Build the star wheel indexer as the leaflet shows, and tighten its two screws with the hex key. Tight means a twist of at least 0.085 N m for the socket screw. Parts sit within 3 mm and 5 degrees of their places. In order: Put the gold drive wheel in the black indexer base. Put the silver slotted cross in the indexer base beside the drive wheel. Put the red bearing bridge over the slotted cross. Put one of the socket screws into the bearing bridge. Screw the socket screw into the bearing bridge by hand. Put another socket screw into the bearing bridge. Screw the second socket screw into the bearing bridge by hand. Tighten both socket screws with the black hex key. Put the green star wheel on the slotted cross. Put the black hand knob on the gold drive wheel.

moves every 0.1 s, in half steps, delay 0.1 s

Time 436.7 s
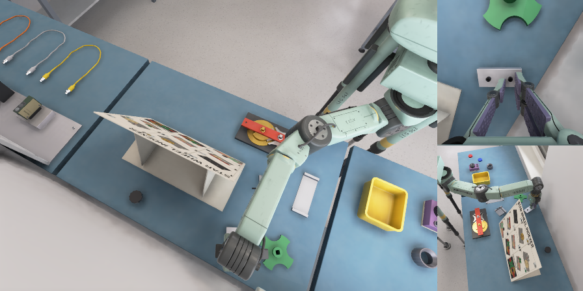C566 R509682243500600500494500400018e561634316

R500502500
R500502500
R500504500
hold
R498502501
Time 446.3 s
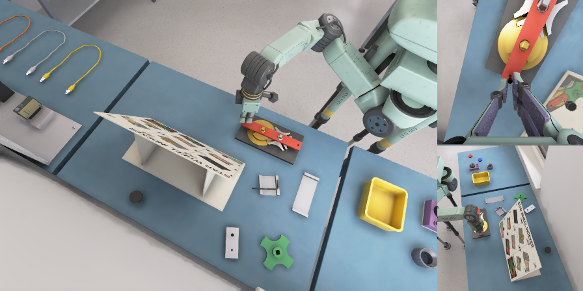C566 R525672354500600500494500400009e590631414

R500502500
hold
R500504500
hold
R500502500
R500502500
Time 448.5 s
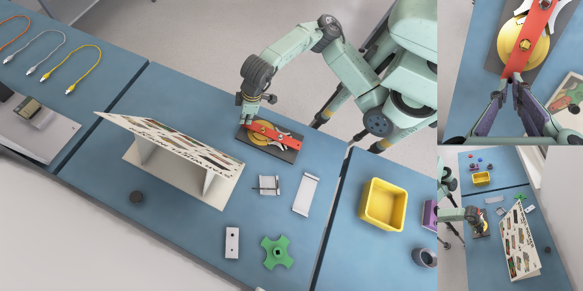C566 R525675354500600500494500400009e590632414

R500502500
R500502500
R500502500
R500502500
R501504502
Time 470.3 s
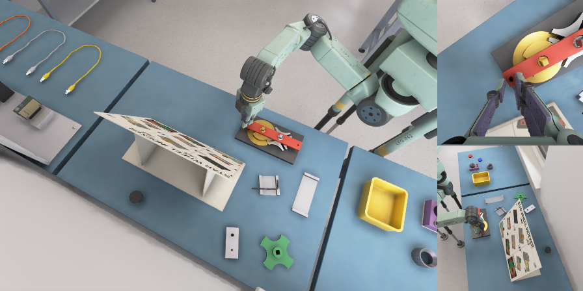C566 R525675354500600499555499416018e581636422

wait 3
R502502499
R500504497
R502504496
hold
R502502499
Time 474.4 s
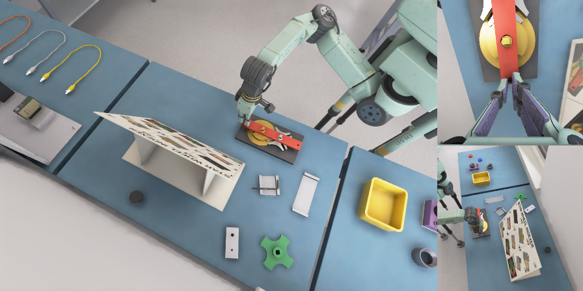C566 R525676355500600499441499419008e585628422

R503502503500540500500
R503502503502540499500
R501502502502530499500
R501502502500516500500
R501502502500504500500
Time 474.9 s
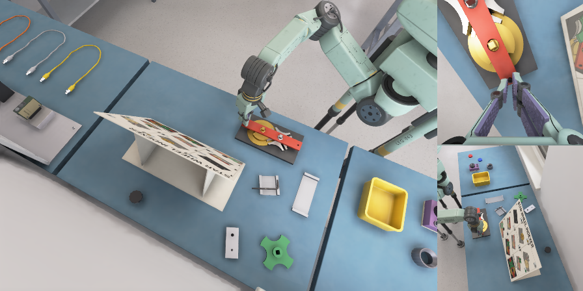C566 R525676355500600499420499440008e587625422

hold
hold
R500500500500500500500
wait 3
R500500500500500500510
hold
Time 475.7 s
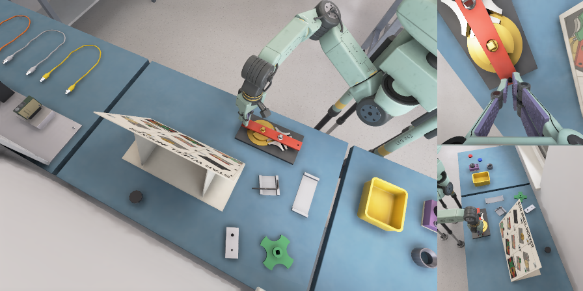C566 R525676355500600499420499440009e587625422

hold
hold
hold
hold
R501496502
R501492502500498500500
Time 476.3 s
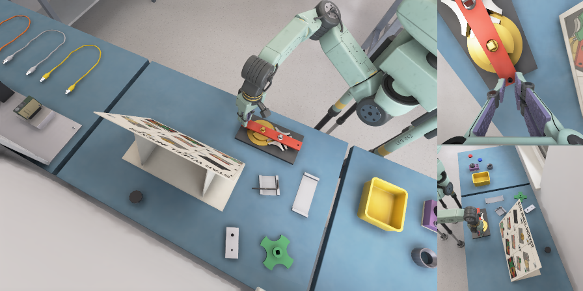C566 R525676356500600499420499440018e587625422

R501488502
R500488500
R498492501
R500496500
hold
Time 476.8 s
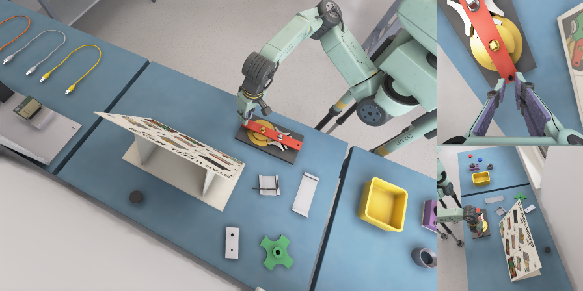C566 R525674356500600499421499439018e587624422

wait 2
R499500498 B500500499
R499500496 B500501498
R501500492502498499500 B499501496
R501500486 B499501494
R500500484500496500500 B499501492
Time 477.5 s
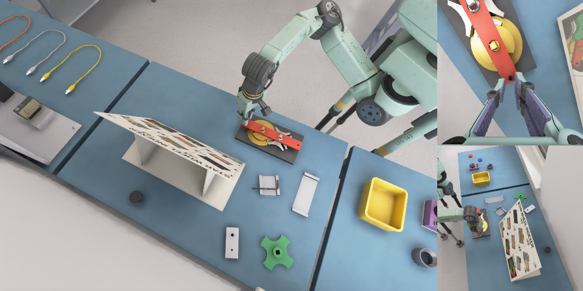C566 R525674356500600500421500439018e586624421

R499500483 B499502491
R499500477500496500500 B498503489
R499500474500494500500 B498503488
R500500472500494500500 B498503486
R498500470500494500500 B498503485
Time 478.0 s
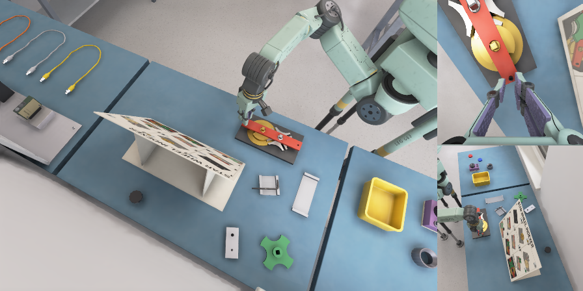C566 R525674356500600500421500439018e586623422

R499500464500494500500 B498503483
R501500463498494501500 B498504482
R499500462498492501500 B498504481
R499500459500492500500 B497505480
R498500457500492500500 B497505479
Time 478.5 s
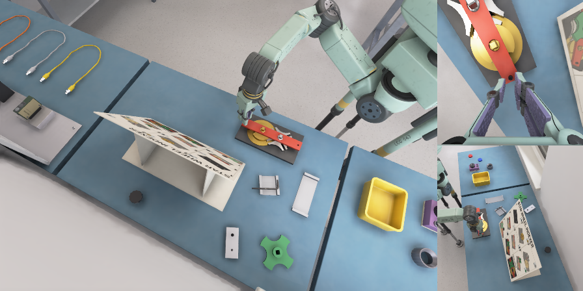C566 R525674356500600500420500439018e585623423

R500500456500492500500 B497505478
R498500454500490500500 B497505477
R498500454500490500500 B497505477
R499500452500490500500 B497505476
R500500450498490501500 B497505476
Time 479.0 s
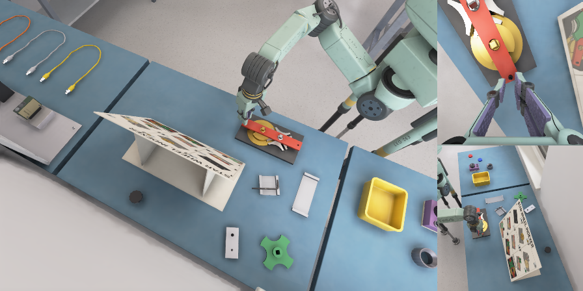C566 R525674356500600500421500439018e584623424

R500502450498490501500 B496505475
R500500450500492500500 B496505475
R500500450499492498500 B497505476
R499500449499490498500 B497505476
R497500450500490500500 B497506475
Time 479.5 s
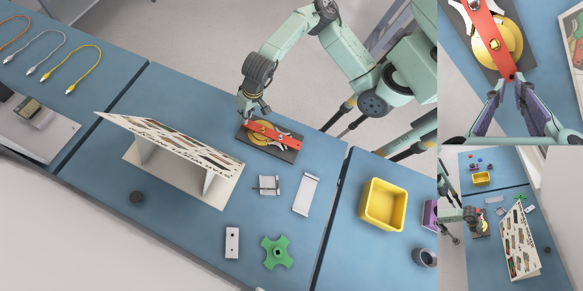C566 R525674356501600499420500440018e584622425

R499498452500490500500 B496506475
R500500453498490501500 B497505477
R500502453498490501500 B497504477
R500500456500492500500 B497505478
R500500456500492500500 B497505478
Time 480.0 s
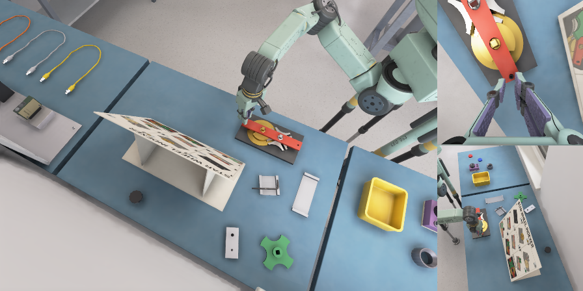C566 R525674357500600499420500440018e584622425

R500500456500492500500 B497505479
R498500460500492500500e482492476 B497504480
R499500464500494500500 B497504482
R499500464500494500500 B498504482
R499500467500494500500 B498503483
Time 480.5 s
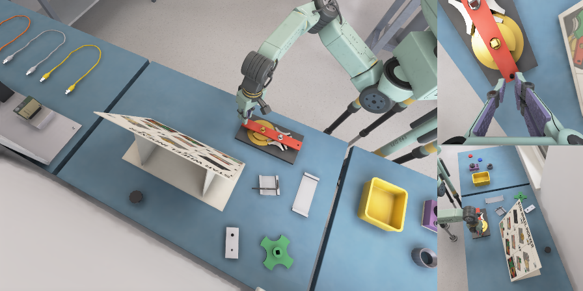C566 R525674357500600500420500440018e584621425

R498500470498494501500 B498503485
R499500474498494501500 B498503487
R499500477500494500500 B498503488
R499500480 B499502490
R499500483500498500500 B499502491
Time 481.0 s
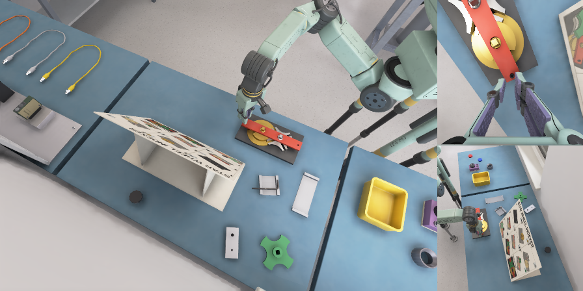C566 R525674357500600499420500440018e584621426

R500500487500498500500 B499501493
R499500490500498500500 B499501495
R501500492500498500500 B499501496
hold
hold
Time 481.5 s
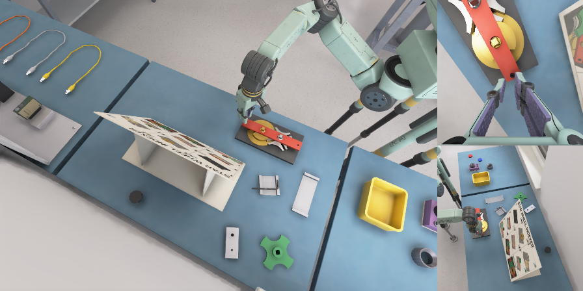C566 R525674357500600499420500440018e584621426

hold
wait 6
R499500498500486500500
R499500496500468500500
R498500491500452500500
R498500491500438500500
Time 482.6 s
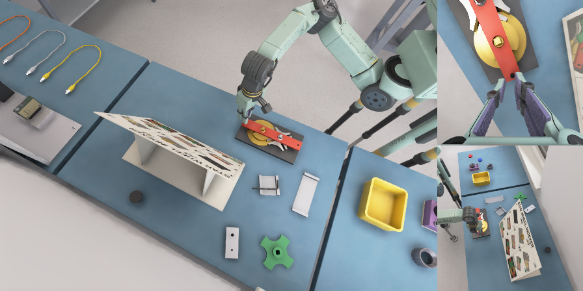C566 R525674357500600499430500428018e583623426

R498502491500432500500
R498504491500430500500
R498506491498430501500
R499504493498432501500
R501506494500432500500
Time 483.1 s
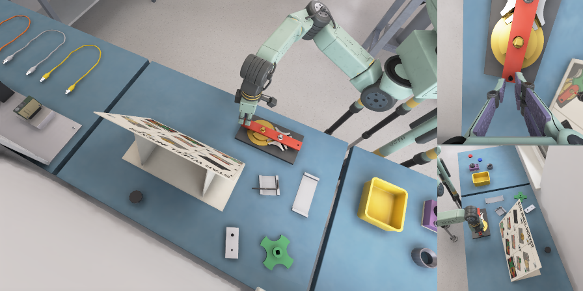C566 R525675354500600499486499401018e579629425

R501506494501432502500
R501506494500432500500
R502504496500432500500
R500506497500444500500
R502506499500462500500
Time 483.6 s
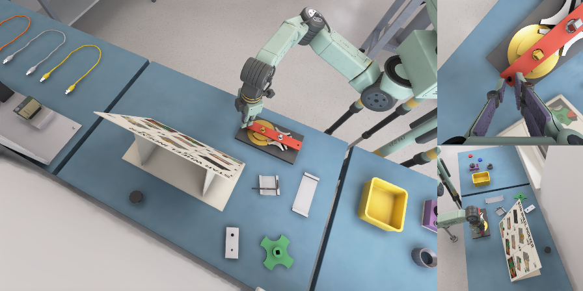C566 R525676353501600499547499412018e577634424

R500502500500480500500
R500500500
hold
hold
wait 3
R500500500500500500489
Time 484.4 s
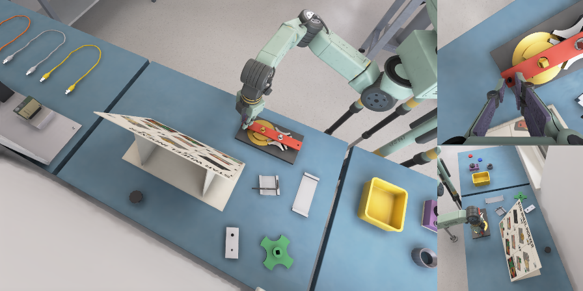C566 R525677353501600499558499418018e577635424

R500498503
hold
hold
hold
R500500500500500500497
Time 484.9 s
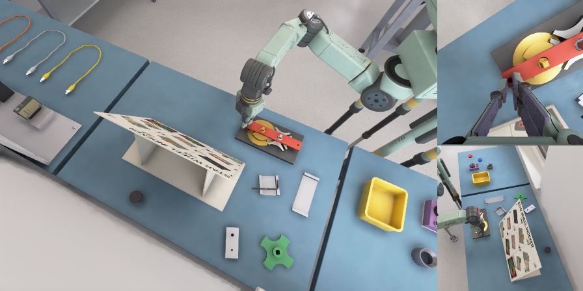C566 R525676353501600499558499418009e577635425

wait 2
R500500500500508500500
R500500503500524500500
R500502503500536500500
R500504503500540500500
R500504503500540500500
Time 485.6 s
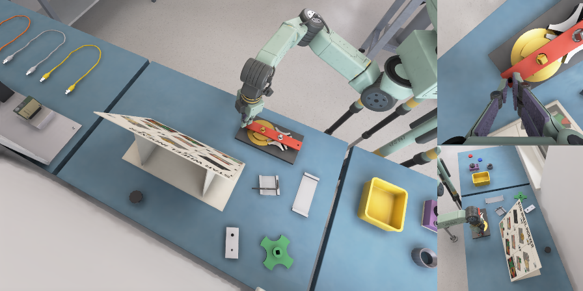C566 R525676354500600499541499409009e578634425

R500504503500540500500
R500504503502540499500
R500504503502540499500
R500502503500540500500
R500502503500540500500
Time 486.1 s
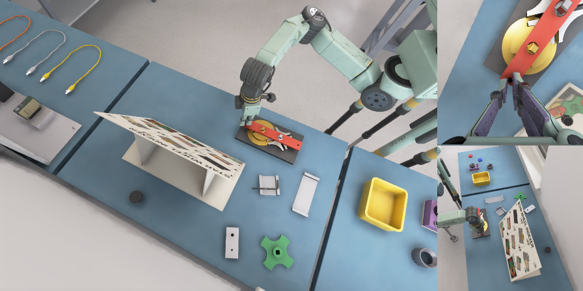C566 R525676354500600499505499400009e579631425

R500504503502542499500
R501504504502540499500
R501502504500540500500
R501502504500540500500
R501504504502540499500
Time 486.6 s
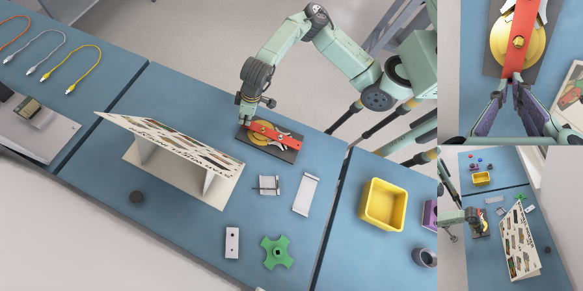C566 R525676355500600499468499405009e580629426

R501502504502540499500
R501502504500538500500
R501504504500538500500
R501502504502540499500
R501502504502540499500
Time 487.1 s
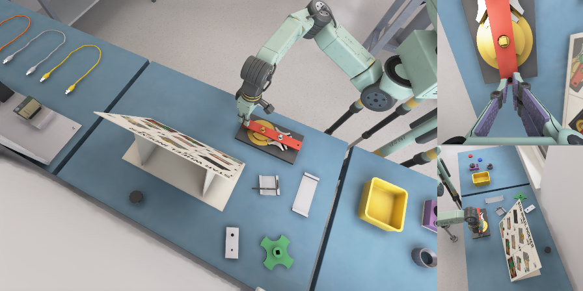C566 R525677355500600499436499423009e581626426

R501504504502540499500
R503504503502540499500
R503502503502542499500
R504502505500540500500
R504504505501540502500
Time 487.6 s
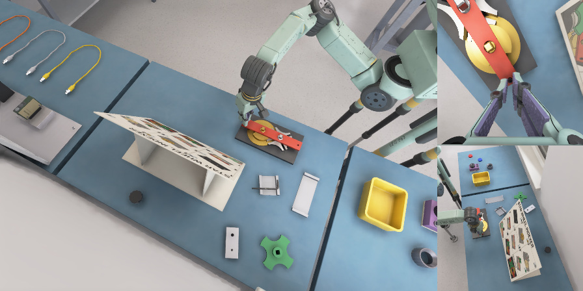C566 R525677356501600499412500453009e583623426

R504502505502540499500
R503504503502540499500
R503504503502540499500
R503502503502540499500
R504502505502540499500
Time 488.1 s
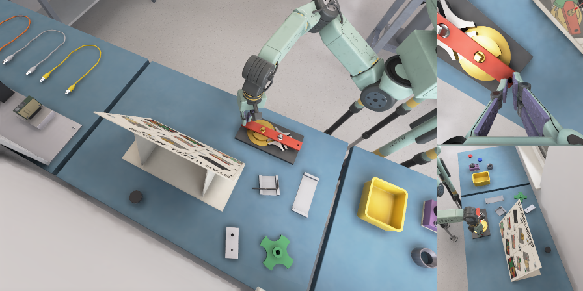C566 R526677356500600499401500488009e584620426

R505504503502540499500
R504504502502540499500
R504502502502540499500
R504502502502540499500
R504504502502538499500
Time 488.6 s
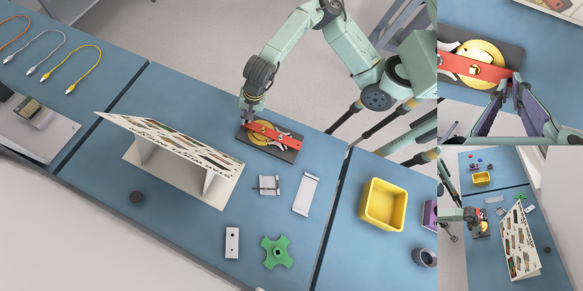C566 R526677356500600499403500526009e586616425

R504504502502538499500
R504502502500540497500
R504502502500542497500
R504504502502540499500
R504504502502540499500
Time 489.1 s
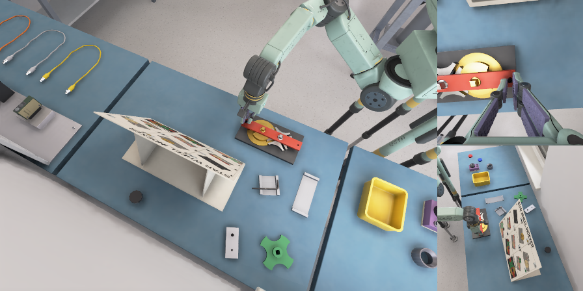C566 R527677356500600499419501559009e588612424

R504502502502540499500
R506502501502540499500
R506504501502540499500
R503504500500540497500
R503502500502540496500
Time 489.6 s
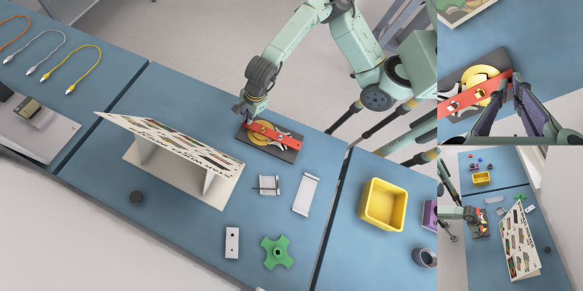C566 R527677355499600499446501584009e589609422

R504504499502540499500
R504504499502540499500
R504502499502540499500
R503502500500540497500
R503504500500540497500
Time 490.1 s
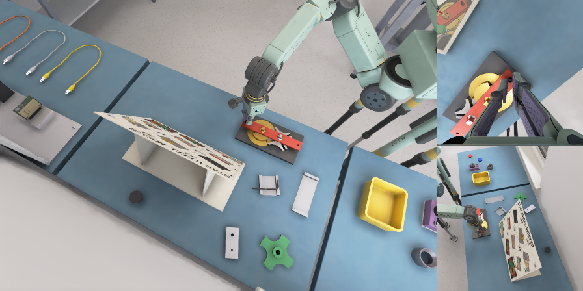C566 R528677355500600499481501598009e590606420

R502504499502540499500
R502502499502540499500
R502502499502540499500
R502504499502540499500
R500504500500538500500
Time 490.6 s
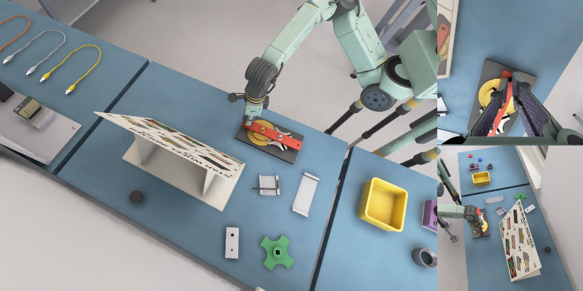C566 R528677354500600500519500598008e590606419

R500502500500540500500
R500502500500540497500
R500502500500540497500
R499504498502540499500
R500504500500540500500
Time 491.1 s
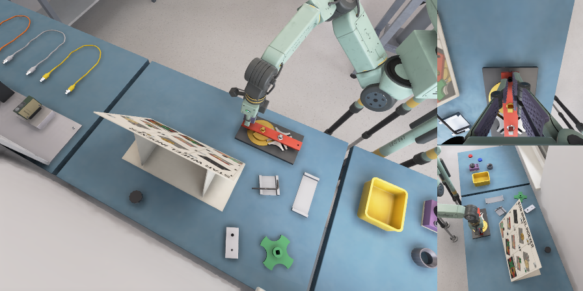C566 R528677353501600499553500585008e589606419

R500504500500532500500
hold
R501502502502504499500
hold
hold
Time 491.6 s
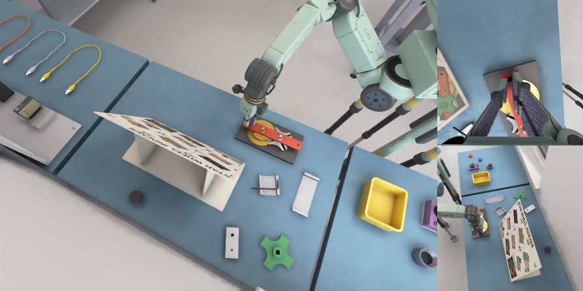C566 R528677353500600499568500574008e589606419

Re492518509
R500500503
Re491522511
R501498502
Re495512507
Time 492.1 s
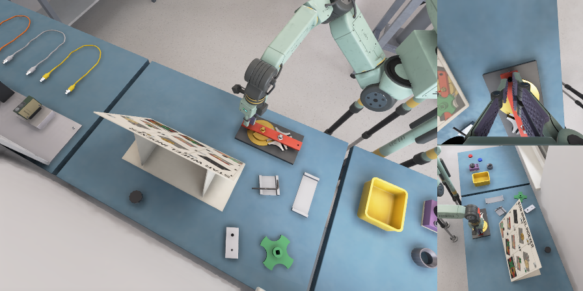C566 R528677353500600499568500574008e588610421

hold
hold
hold
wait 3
R501500502500500500510e497508503
hold
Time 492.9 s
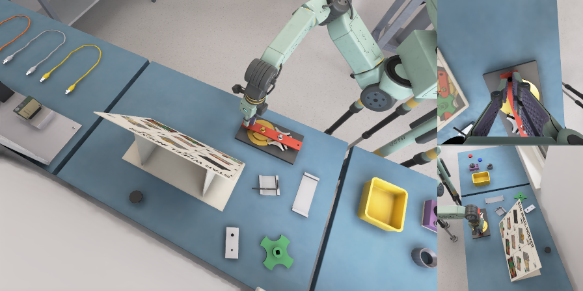C566 R528676353500600499568500574008e587611422

Re495512504
hold
hold
hold
R500500500500482500500e488528510
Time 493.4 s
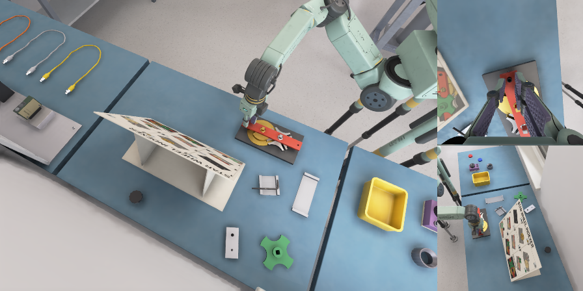C566 R528677353500600499568500574018e586613422

R501502502500460500500e475562520
R500502503500438500500e474568519
R500502503500424500500
R500500503500418500500
R500500503500414500500
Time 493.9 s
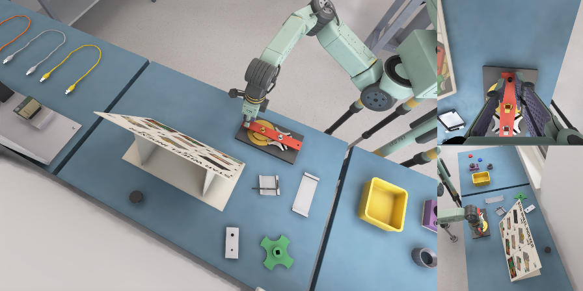C566 R528677354501600499524500597018e582626426

R498502504500414500500
R499502506500414500500e498512504
R499500506498414501500
R497498505498414501500
R495500504500414500500
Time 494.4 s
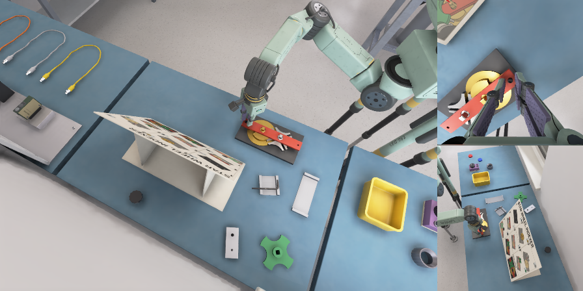C566 R527677355500600499447501585018e581631427

R496502501500414500500
R497500503501414502500
R497500503501414502500e500502500
R496500501500412500500e502490499
R496500501500414500500
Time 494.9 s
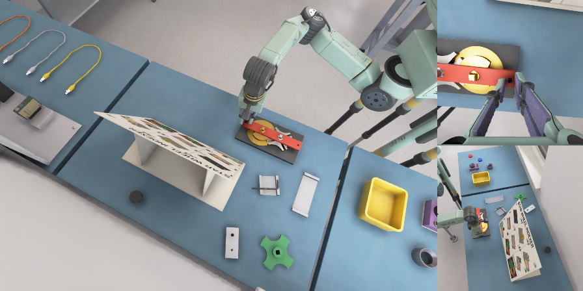C566 R526677356500600500401500512018e579633427

R496500501498416501500
R496502498500414500500e497506497
R496500498500412500500
R497498497500414500500e500492497
R496500498498414501500e503484497
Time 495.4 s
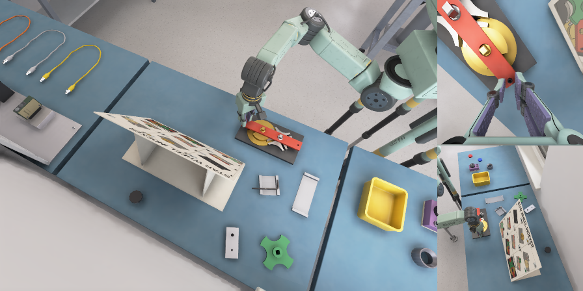C566 R525677355500600499422500437018e579634426

R497500497500414500500
R499500496500416500500
R499500496498414501500e497500497
R499500496498414501500e503486497
R499498496500414500500
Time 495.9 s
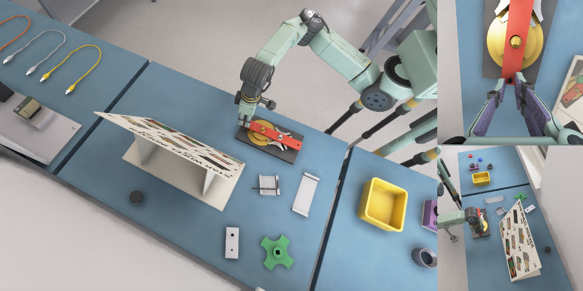C566 R525677355500600499483499401018e578633425

R501500494500414500500
R501502494500418500500
R500500497501432502500
R500500500498450501500
R502502499500474500500
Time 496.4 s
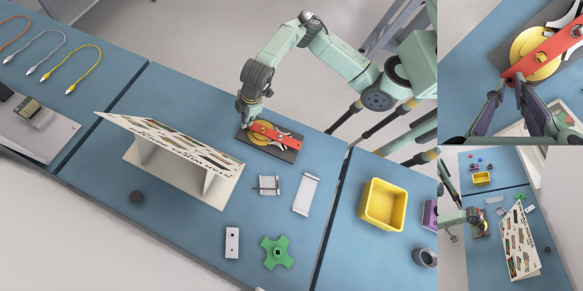C566 R525677353500600500552499415018e577636425

R500500500500492500500
hold
hold
hold
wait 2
R503500500500500500489
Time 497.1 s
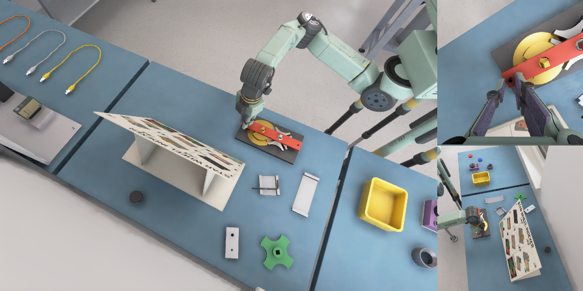C566 R525677353500600499558499419018e577637425

R503498500
hold
hold
hold
hold
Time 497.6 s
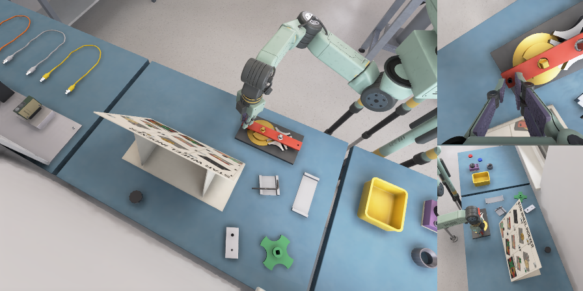C566 R525676353500600499558499419011e577637425

hold
hold
hold
R500500500500500500497
hold
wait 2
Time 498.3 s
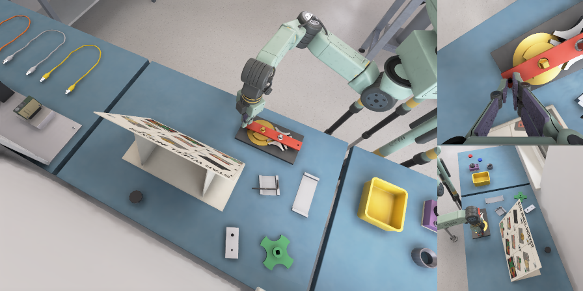C566 R525676353501600499558499419009e577637425

R500498500
hold
hold
R499498498
hold
R499496498
hold
R500500500
R499500498
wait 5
R499500498500510500500
R497500500500526500500
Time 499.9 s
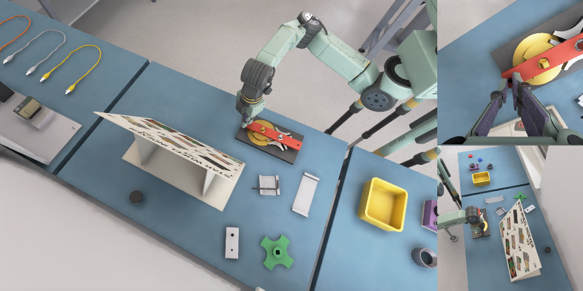C566 R525676353501600499557499418009e577636425

R497502500500538500500
R498502501500540500500
R498504501500540500500
R498504501500540500500
R500502503500542500500
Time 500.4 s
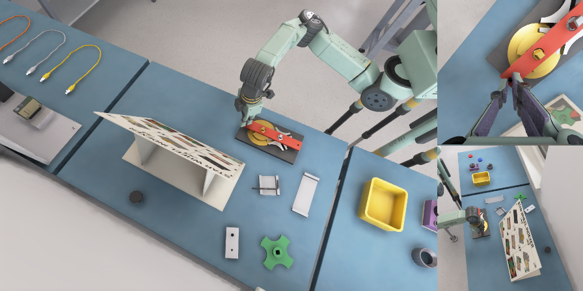C566 R525676354501600499527499404008e577634425

R500502503500540500500
R500502503500540500500
R501502502500540500500
R501502502500540500500
R501502502500540500500
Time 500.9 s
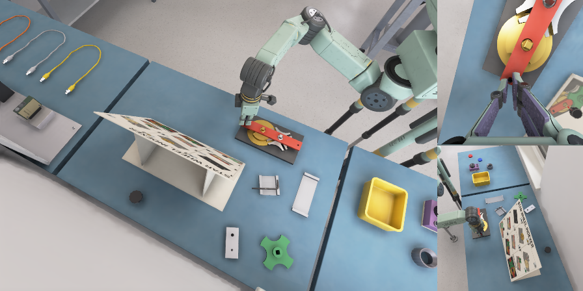C566 R525676354500600499489499401008e579632425

R501502502502540499500
R501502502502540499500
R501502502500540500500
R501500502500540500500
R501502502500538500500
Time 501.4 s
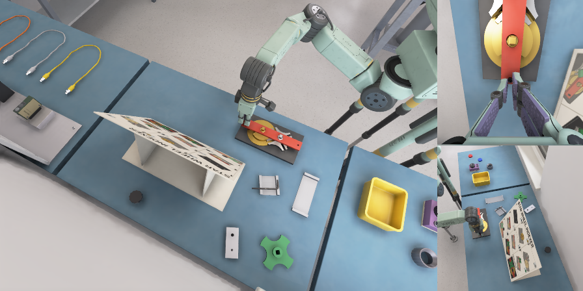C566 R525676355500600499450500413008e580629426

R501502502500540500500
R501500502500540500500
R501500502500540500500
R501502502500540500500
R501502502502540499500
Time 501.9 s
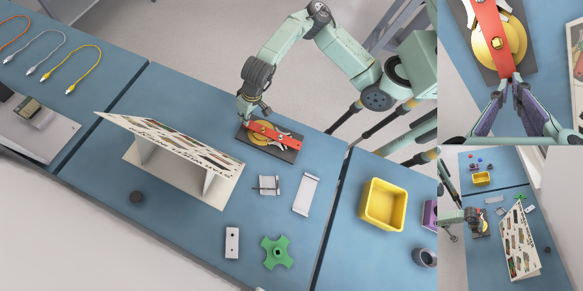C566 R525677355500600499424499435008e581627426

R501502502502540499500
R503502500500540500500
R503500500500540500500
R503502500500538500500
R503502500500538500500
